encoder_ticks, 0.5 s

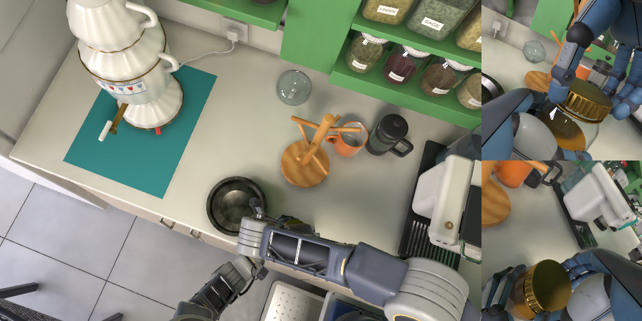R joints -67 56 18 75 -36 86 158, 392 350 1083, 0 0 -100, 46 -89 0, 57, tips 9 7 104, 18 79 105, 2 74 105, -10 69 102. L joints 109 70 24 123 52 53 -93, 401 342 1027, 39 -88 -26, -91 -41 1, 59, tips 12 -4 104, 17 -76 105, 3 -77 105, -11 -79 102. Torso joints 730. Camera 242 433 2065, 28 11 -95, 36 -93 0
1286,2688,2252,2897,1642,3023,3843,57,9,7,104,18,79,105,2,74,105,-10,69,102,3284,2847,2323,3447,2638,2654,987,59,12,-4,104,17,-76,105,3,-77,105,-11,-79,102,730

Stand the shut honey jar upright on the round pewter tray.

1287,2689,2251,2894,1642,3024,3844,81,13,-7,104,18,87,105,3,85,105,-10,85,102,3292,2849,2325,3454,2645,2647,975,45,13,-44,96,17,-52,103,4,-63,103,-11,-71,102,730
